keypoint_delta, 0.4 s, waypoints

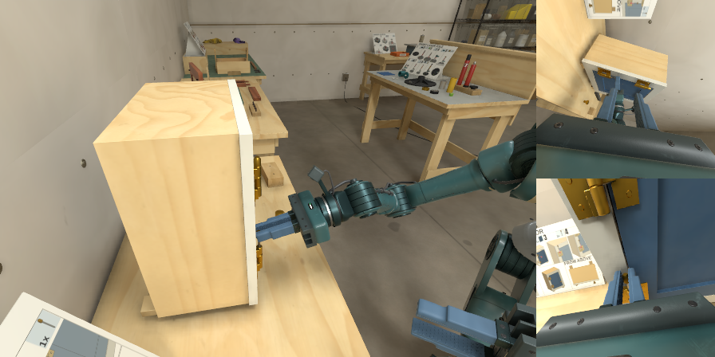R -12 375 398, -95 26 -17, -18 0 98, 11. L 194 327 190, -86 10 51, -11 -99 1, 30. Base. Camera 570, 0 53 85, 100 0 0

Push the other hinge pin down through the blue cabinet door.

R500511500498501511502500489 L500500500500500500499500500 B500500500
